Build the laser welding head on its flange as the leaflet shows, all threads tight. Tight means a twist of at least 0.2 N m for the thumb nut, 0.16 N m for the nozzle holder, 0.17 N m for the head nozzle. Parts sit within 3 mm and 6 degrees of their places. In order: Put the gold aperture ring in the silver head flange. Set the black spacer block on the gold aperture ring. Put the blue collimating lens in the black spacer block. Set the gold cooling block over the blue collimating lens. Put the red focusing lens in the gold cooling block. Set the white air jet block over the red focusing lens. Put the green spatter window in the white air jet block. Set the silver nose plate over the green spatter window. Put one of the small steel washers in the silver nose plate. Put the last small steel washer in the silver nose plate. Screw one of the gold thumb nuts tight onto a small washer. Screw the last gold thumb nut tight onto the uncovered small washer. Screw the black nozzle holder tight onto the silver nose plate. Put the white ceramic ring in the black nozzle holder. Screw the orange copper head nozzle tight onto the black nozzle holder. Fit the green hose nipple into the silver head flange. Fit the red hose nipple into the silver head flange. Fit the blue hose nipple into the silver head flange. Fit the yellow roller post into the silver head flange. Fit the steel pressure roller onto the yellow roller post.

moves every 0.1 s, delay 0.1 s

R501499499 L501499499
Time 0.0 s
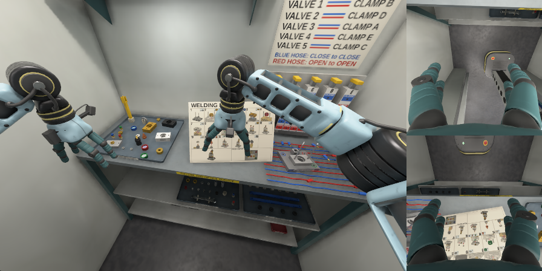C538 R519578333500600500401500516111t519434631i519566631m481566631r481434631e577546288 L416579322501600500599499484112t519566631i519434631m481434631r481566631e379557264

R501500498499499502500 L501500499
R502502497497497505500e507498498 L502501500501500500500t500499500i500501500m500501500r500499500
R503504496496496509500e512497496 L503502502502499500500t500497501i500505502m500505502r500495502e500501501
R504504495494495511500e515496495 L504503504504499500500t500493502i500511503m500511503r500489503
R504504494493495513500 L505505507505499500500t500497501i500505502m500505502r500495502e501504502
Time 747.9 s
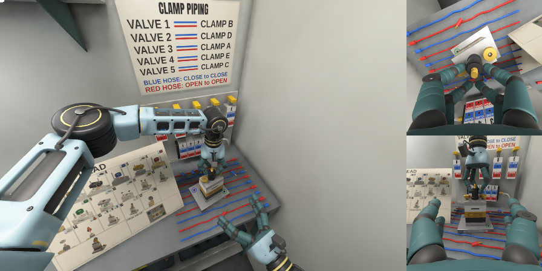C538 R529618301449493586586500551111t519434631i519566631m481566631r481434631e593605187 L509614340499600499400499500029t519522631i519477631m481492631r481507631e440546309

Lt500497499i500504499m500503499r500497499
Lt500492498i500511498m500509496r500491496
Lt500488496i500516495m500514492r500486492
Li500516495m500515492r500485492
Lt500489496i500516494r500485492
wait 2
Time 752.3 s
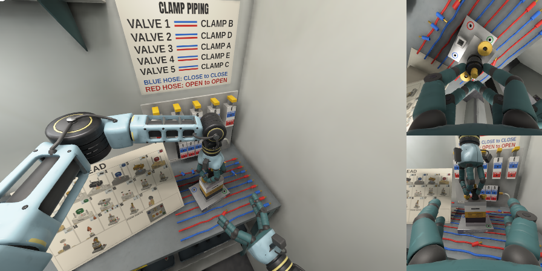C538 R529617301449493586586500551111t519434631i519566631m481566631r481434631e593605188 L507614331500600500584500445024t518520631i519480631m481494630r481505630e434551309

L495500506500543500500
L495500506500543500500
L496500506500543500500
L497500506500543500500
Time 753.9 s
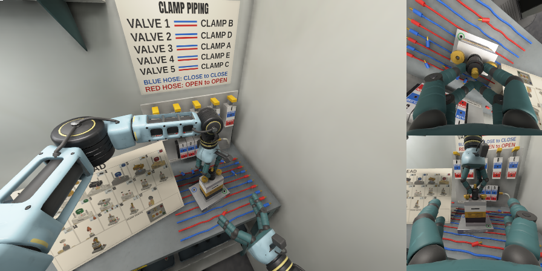C538 R529617301449493586586500551111t519434631i519566631m481566631r481434631e593605187 L505614339500600499432499427024t519521631i519481631m481494630r481505630e435554310

hold
hold
hold
hold
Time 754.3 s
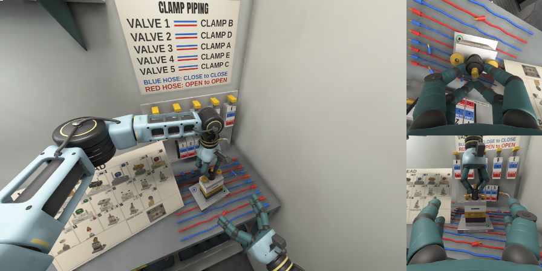C538 R529617301449493586586500551111t519434631i519566631m481566631r481434631e593605187 L506614339499600499426499433024t519521631i519481631m481494630r481505630e435554310

hold
Lt500494499i500508498m500507497r500493497
Lt499500500i500499500m500499500r500499500
Lt500502500i500498500m500498500r500502500
Lt500504500i500496500m500496500r500504500
Lt500510500i500490500m500485500r500516500
Lt500511499i500490500m500481500r500520500
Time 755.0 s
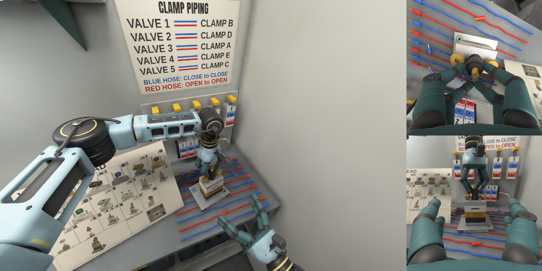C538 R529617301449493586586500551111t519434631i519566631m481566631r481434631e593605187 L506614339499600499426499433038t518528631i519474631m481485631r481514631e435554309

Lt500505500i500496500
Lt500498500
Lm500496500
L499498499t500497500
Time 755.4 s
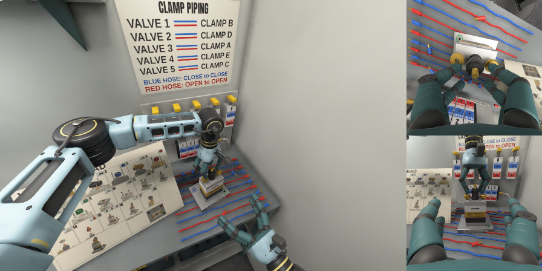C538 R529617301449493586586500551111t519434631i519566631m481566631r481434631e593605187 L506614339499600499426499433042t518529631i519472631m481473631r481527631e435554310

L499498498500496500500
L498498497500489500500
L497498496500478500500e497495499
L496498495500467500500
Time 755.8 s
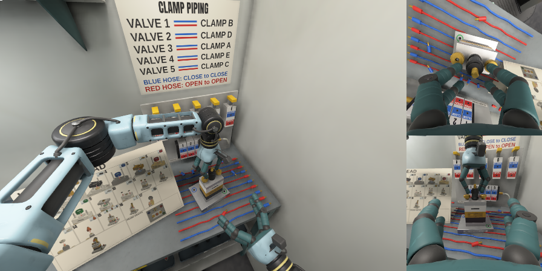C538 R529617301449493586586500551111t519434631i519566631m481566631r481434631e593605187 L505613338500600499436499423040t518528631i519472631m481473631r481527631e435553309

L496498492500455500500
L496498490500443500500
L497498488501434500500
L499499487500429500500
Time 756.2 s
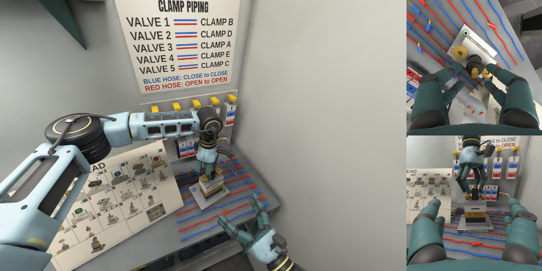C538 R529616301449493586586500551111t519434631i519566631m481566631r481434631e593605187 L504612336500600499481499402040t518528631i519472631m481473631r481527631e433551309

L501500487500427500500
L503501488500427500500
L505500489500427500500
L507500490500427500500e505495500
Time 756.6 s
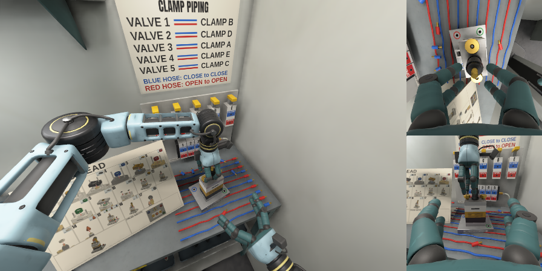C538 R529616301449493586586500551111t519434631i519566631m481566631r481434631e593605187 L505612332500600499556499417040t518528631i519472631m481473631r481527631e433551309

L509500491500426500500
L510500493500426500500
L511499496501426500500
L511500498501426500500
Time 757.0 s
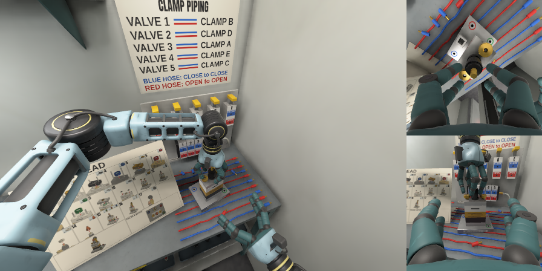C538 R529616301449493586586500551111t519434631i519566631m481566631r481434631e593605187 L509612330501600500598499483040t518528631i519472631m481473631r481527631e436549309

L511500500500426500500
L511500503500426500500
L510500505500427500500
L508499507501427500500
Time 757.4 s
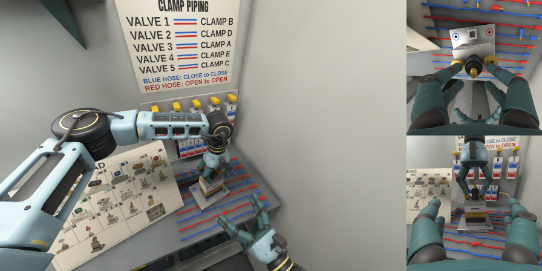C538 R529616301449493586586500551111t519434631i519566631m481566631r481434631e593605187 L512612331500600500581500558040t518528631i519472631m481473631r481527631e439548309

L506499509501427500500e510494500
L504499510501426500500
L502499511501426500500
L500499511500426500500
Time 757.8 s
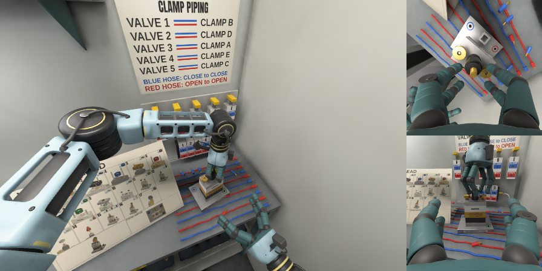C538 R529617301449493586586500551111t519434631i519566631m481566631r481434631e593605187 L514613335499600501515499599040t518528631i519472631m481473631r481527631e442548309

L498499511500426499500
L495500510501427499500
L493501509501427500500
L490501507500427500500
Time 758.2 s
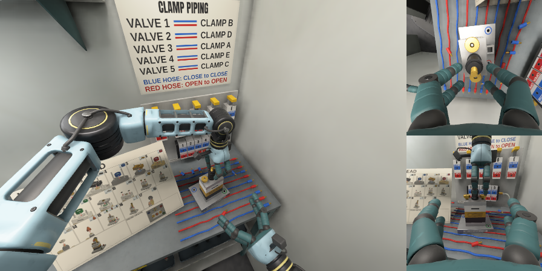C538 R529617301449493586586500551111t519434631i519566631m481566631r481434631e593605187 L513613339499600501433499574040t518528631i519472631m481473631r481527631e443547309

L490501506500430500500
L490500504500437500500
L491500502500448500500
L493500501500459500500e496494499
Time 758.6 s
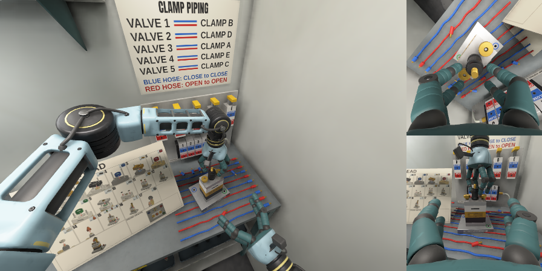C538 R529617301449493586586500551111t519434631i519566631m481566631r481434631e593605187 L510613340499600500403499522040t518528631i519472631m481473631r481527631e441546309

L495500500500472500500
L497499500500484500500
L498500499
hold
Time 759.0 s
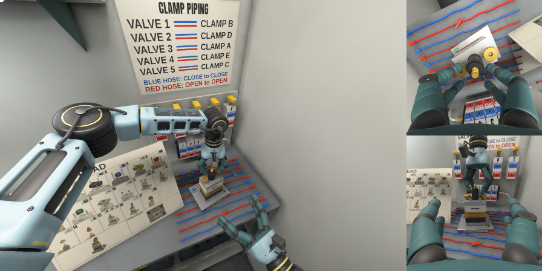C538 R529617301449493586586500551111t519434631i519566631m481566631r481434631e593605187 L509614340499600499400499498040t518528631i519472631m481473631r481527631e441545309

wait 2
L499499498
L498498498t500495500i500505500m500505500r500495500
hold
Lt500495500i500505500
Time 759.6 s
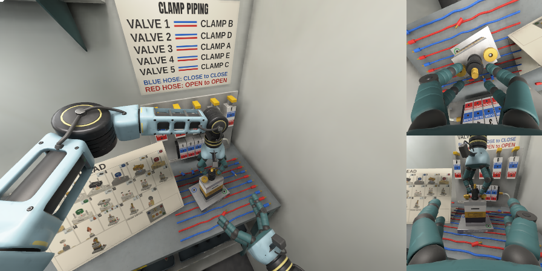C538 R529617301449493586586500551111t519434631i519566631m481566631r481434631e593605187 L509614340499600499400499498034t518525631i519475631m481476631r481524631e440545309

Lt500495500i500505500m500505500r500495500
Lt500495500i500505500m500505500r500496500
Lt500495500i500505500r500496500
Lt500500499i500500499m500505500r500496500
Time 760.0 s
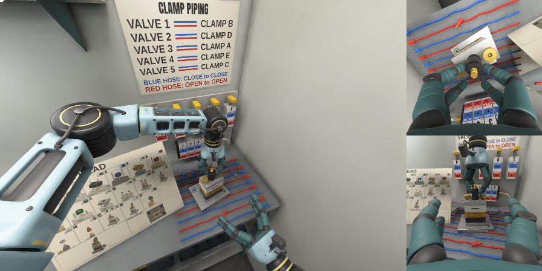C538 R529617301449493586586500551111t519434631i519566631m481566631r481434631e593605187 L509614340499600499400499498027t518521632i519478632m481481631r481520631e440545309

Lt500500499i500500499m500504500r500496500
Lm500504500r500496500
Lm500504500r500496500
Lm500504500r500496500
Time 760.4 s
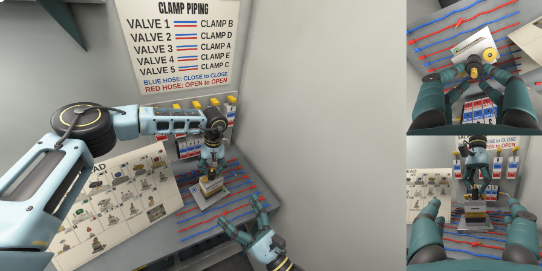C538 R529617301449493586586500551111t519434631i519566631m481566631r481434631e593605187 L509614340499600499400499498028t518522631i519477631m481485631r481515631e440545309

Lt501500500i500500501m500504500r500496500
Lm500504500r500496500
Lm500504500r500496500
Li500500499m500504500r500496500
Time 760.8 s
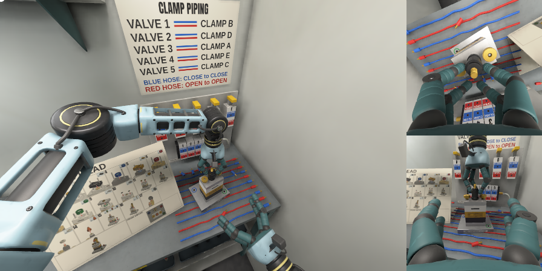C538 R529617301449493586586500551111t519434631i519566631m481566631r481434631e593605187 L509614340499600499400499498029t519522631i519477632m481490631r481511631e440545309

Lt499500500i500500499m500505500r500501500
hold
Lt500498500i500505499m500503499r500497499
Lt500493498i500512497m500507496r500489496
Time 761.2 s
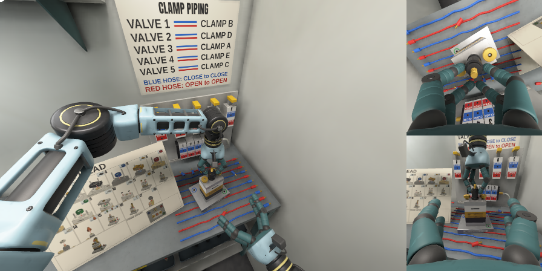C538 R529617301449493586586500551111t519434631i519566631m481566631r481434631e593605187 L509614340499600499400499498027t519521631i519478631m481495631r481510631e440545309

Lt500489497i500517495m500512493r500484493
Lt500491497i500514495m500510494r500487494
Lt500491497i500515495m500511494r500487494
L500499499500504500500
L501499499500509500500
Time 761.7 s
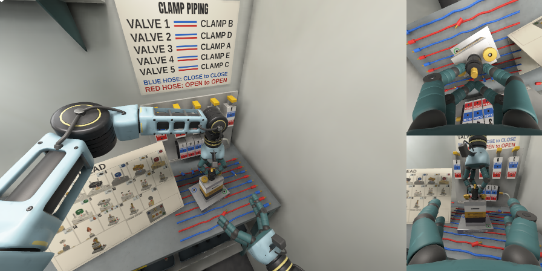C538 R529617301449493586586500551111t519434631i519566631m481566631r481434631e593605187 L509614340499600499400499499024t518520631i519479631m481495630r481507630e440545309

L502499499500516500500t500494498i500510497m500506497r500493497
L503499498500523500500
L504499498500530500500
L505499497500536500500
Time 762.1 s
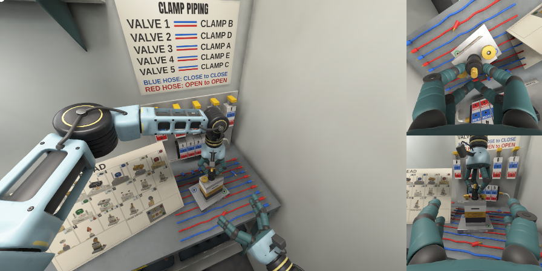C538 R529617301449493586586500551111t519434631i519566631m481566631r481434631e593605187 L510614340499600499403499524025t519520630i519479631m481495630r481507630e441546309

L506499496500540500500
L506499495501542499500
L505499494500543499500t500493498i500512496m500509496r500491496
L505499493500543500500t500492498i500513496m500510495r500489495
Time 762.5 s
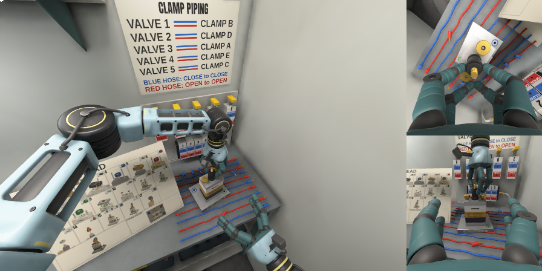C538 R529617301449493586586500551111t519434631i519566631m481566631r481434631e593605187 L512614339499600500423499564025t519520631i519479631m481495630r481507630e442547309

L505499493500543500500t500491497i500515495m500512494r500488494
L504499493500543500500t500490497i500516495m500513494r500487494
L503499492500543500500t500489497
L502499492500543500500
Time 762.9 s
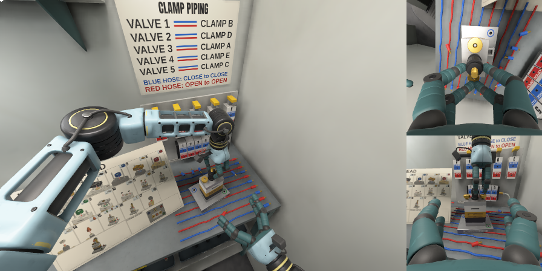C538 R529617301449493586586500551111t519434631i519566631m481566631r481434631e593605187 L514614337499600500455499589024t519520631i519480631m481495630r481506630e443548309

L501499492500543500500m500513493
L500499492500543500500
L499499491500543500500
L498499491500543500500
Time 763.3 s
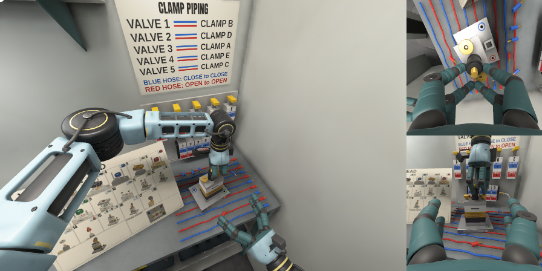C538 R529617301449493586586500551111t519434631i519566631m481566631r481434631e593605187 L514614335499600501506499600024t519520631i519480631m481495630r481506630e442549309

L497499492500543500500
L496499492500543500500
L495499493500543500500
L495499493500542500500
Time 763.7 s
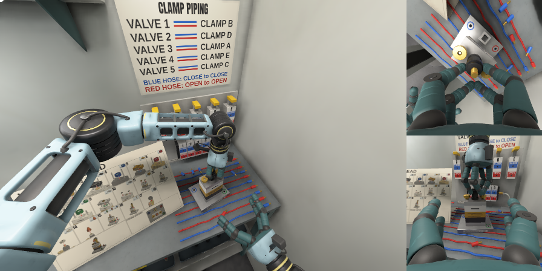C538 R529617301449493586586500551111t519434631i519566631m481566631r481434631e593605187 L514614333500600501545499589024t519520631i519480631m481495630r481506630e441549310

L494499494500542500500
L493499494500543500500
L493499495500543500500
L493499495500543500500
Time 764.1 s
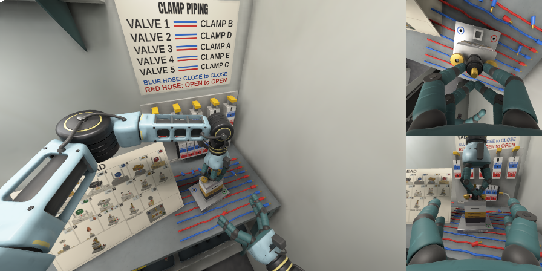C538 R529617301449493586586500551111t519434631i519566631m481566631r481434631e593605187 L512614331500600501580499559024t519520631i519480631m481495630r481506630e439550310

L492499496500543500500
L492499496500543500500
L492499497500543500500
L492499498500543500500
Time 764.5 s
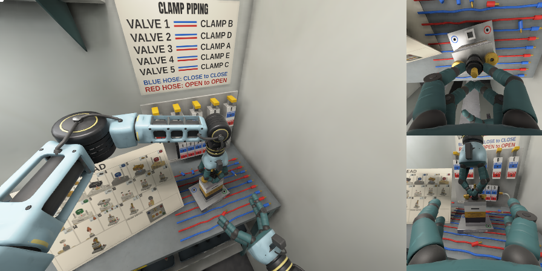C538 R529617301449493586586500551111t519434631i519566631m481566631r481434631e593605187 L510614330501600501599499517024t519520631i519480631m481495630r481506630e436551309

L492499499500543500500e494498499
L492498500500543500500
L492499501500542500500
L492499502500542500500i501516494
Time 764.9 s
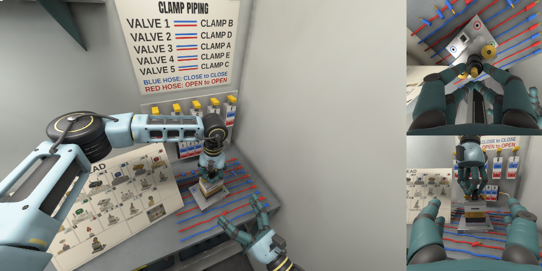C538 R529617301449493586586500551111t519434631i519566631m481566631r481434631e593605187 L508613330501600500596499471024t519520631i519480631m481495630r481506630e434550309

L492499503500543500500
L492499503500543500500
L493499504500543500500
L494499504500543500500
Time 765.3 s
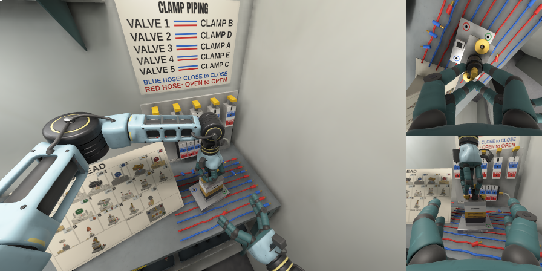C538 R529617301449493586586500551111t519434631i519566631m481566631r481434631e593605187 L505613331501600499573499431024t519520631i519480631m481495630r481506630e433551309

L495499505500543500500
L495499505500543500500
L496499506500543500500
L497499506500543500500
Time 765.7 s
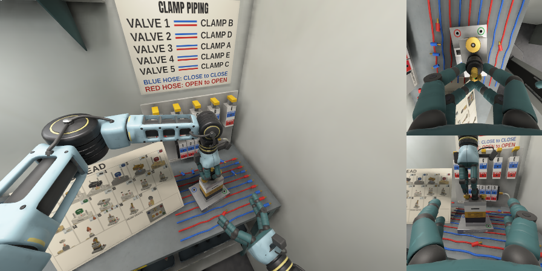C538 R529617301449493586586500551111t519434631i519566631m481566631r481434631e593605187 L504613333500600499534499406024t519520631i519480631m481495630r481506630e432552309

L498499506500543500500
L500499506500543499500
L500499506500543499500
L501499506500543499500
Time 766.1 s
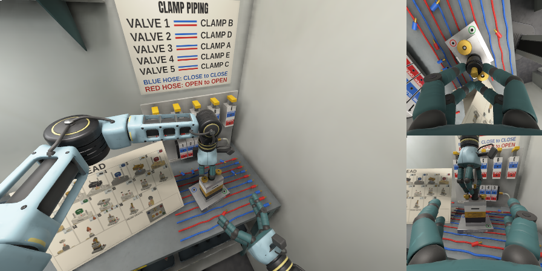C538 R529617301449493586586500551111t519434631i519566631m481566631r481434631e593605187 L504613335500600499488499401024t519520631i519480631m481495630r481506630e433553309

L501499506501543500500
L502499505501542500500
L503499504501539500500
L503499504500534500500
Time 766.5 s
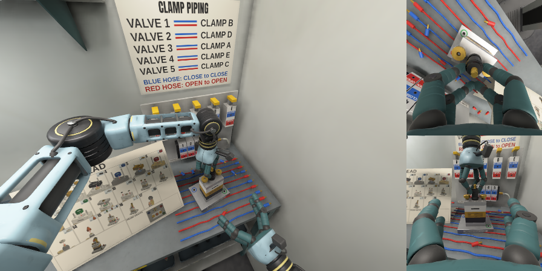C538 R529617301449493586586500551111t519434631i519566631m481566631r481434631e593605187 L504613337500600499446499416024t519520631i519480631m481495630r481506630e434553309

L502499503500527500500t500492497i501514495m500510495r500489495
L502499502500520500500t500495498i501509497m500506497r500494497
L501499500500512500500t500496499i501507498m500504498r500495498
Li501507498
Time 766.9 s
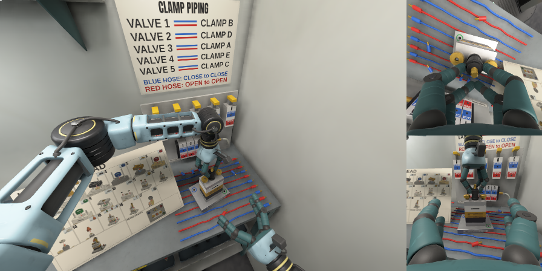C538 R529617301449493586586500551111t519434631i519566631m481566631r481434631e593605187 L505613339499600499427499432025t519521631i519479631m481495630r481507630e435554309

Li501507498
L499499499500501500500i501508498
Li501508498
Li501508498
Lt500496499i501507498m500504498r500495498
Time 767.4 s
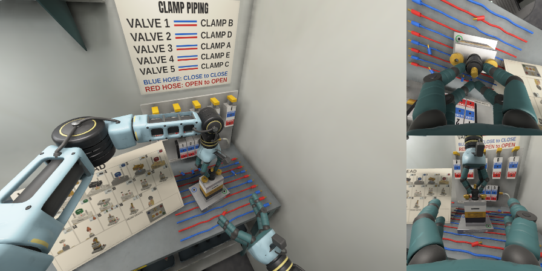C538 R529617301449493586586500551111t519434631i519566631m481566631r481434631e593605187 L505613339499600499425499434028t519522631i519478631m481493630r481508630e435554309

Lt500499499i500502499m500501499r500498499
Lt500501500i500499500m500499500r500501500
Lt500503500i500497500m500497500r500504500
Lt500505500i500495500m500495500r500505500
Lt500511500i500489500m500481501r500518501
Lt500506500i500493500m500482501r500517501
Lt500501500i500499500m500485500r500514500
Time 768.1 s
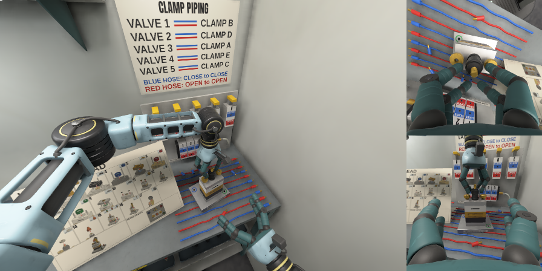C538 R529617301449493586586500551111t519434631i519566631m481566631r481434631e593605187 L505613339499600499425499434044t519530631i519470631m481478631r481523631e435554309

Lr500507500
Lm500496500
hold
L500499499
L500498499500499500500
L499497499500493500500
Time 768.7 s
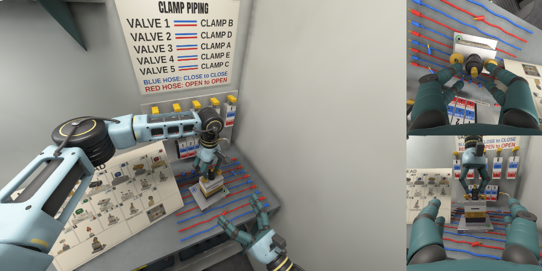C538 R529617301449493586586500551111t519434631i519566631m481566631r481434631e593605187 L505613339499600499425499434039t519528631i519472631m481472631r481527631e435554309

L497497498500484500500e498495499
L496498496501472500500
L495499493500461500500
L496499491500449500500
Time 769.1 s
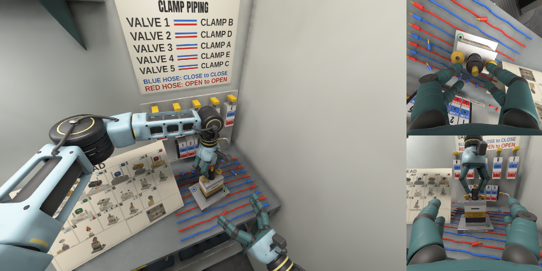C538 R529616301449493586586500551111t519434631i519566631m481566631r481434631e593605187 L505612338499600499439499421039t519528631i519472631m481472631r481527631e434551309

L496499489500438499500
L497500488500431500500
L499500487500428500500
L502500487500427500500
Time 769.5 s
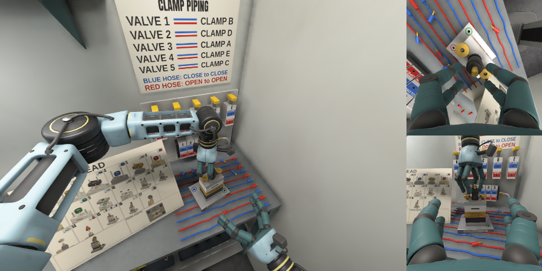C538 R529616301449493586586500551111t519434631i519566631m481566631r481434631e593605187 L504611335500600499499499400039t519528631i519472631m481472631r481527631e433550309

L504500488500426500500
L506499489500426500500
L508499490500426500500e506494501
L509499492500426500500
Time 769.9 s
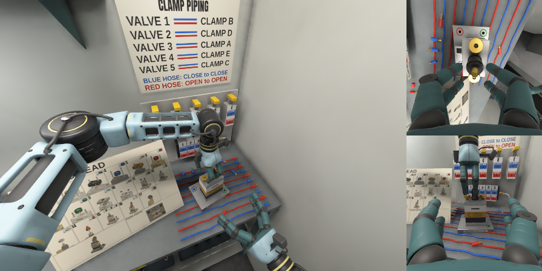C538 R529616301449493586586500551111t519434631i519566631m481566631r481434631e593605187 L506612331501600500578499437039t519528631i519472631m481472631r481527631e433550309

L510500494500426500500
L511500497500426500500
L511499499501426500500
L511499501501426500500
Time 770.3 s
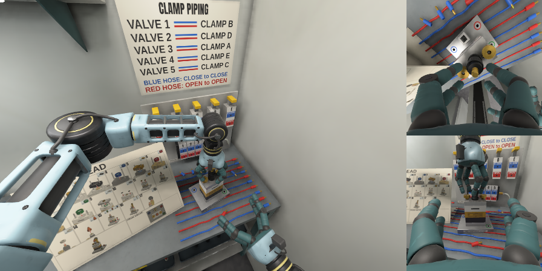C538 R529618301449493586586500551111t519434631i519566631m481566631r481434631e593605187 L509613330501600500600499502039t519528631i519472631m481472631r481527631e436550309

L511499503501426500500e513495500
L510499506500426500500
L508499508500426500500
L506500509500426500500
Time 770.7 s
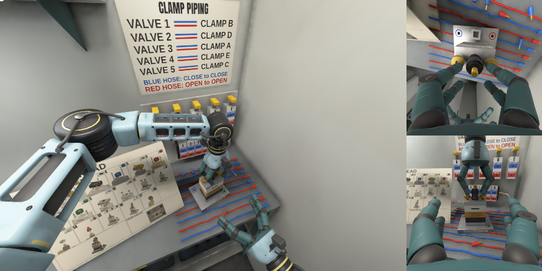C538 R529617301449493586586500551111t519434631i519566631m481566631r481434631e593605187 L513613332500600501568499573039t519528631i519472631m481472631r481527631e440548309

L503500510501426500500
L501500511501427500500
L499500511501427500500
L497500511500426499500
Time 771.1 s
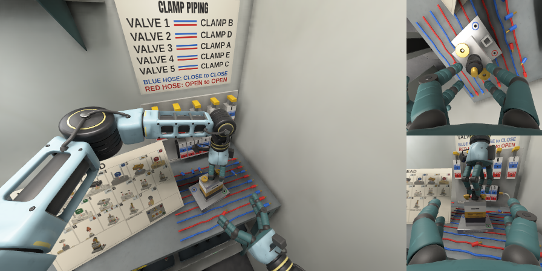C538 R529617301449493586586500551111t519434631i519566631m481566631r481434631e593605187 L514613335499600501496499600039t519528631i519472631m481472631r481527631e443548309

L494500510500426499500e500494499
L492500509500426500500
L490501507500428500500
L490500505500434500500
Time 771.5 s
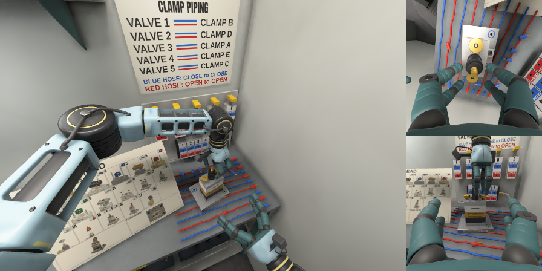C538 R529616301449493586586500551111t519434631i519566631m481566631r481434631e593605187 L512612339499600500419499559039t519528631i519472631m481472631r481527631e442545309

L490500503500442500500
L492500501500454500500
L494500500500465500500
L496500499500478500500
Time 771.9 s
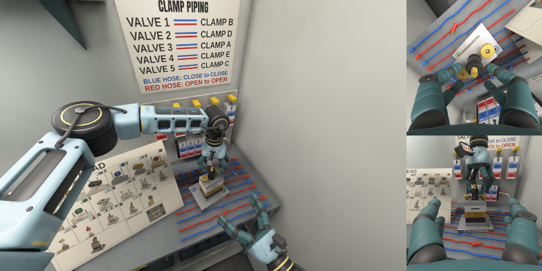C538 R529616301449493586586500551111t519434631i519566631m481566631r481434631e593605187 L510613340499600499401499512039t519528631i519472631m481472631r481527631e441544309

hold
L498499499
hold
hold
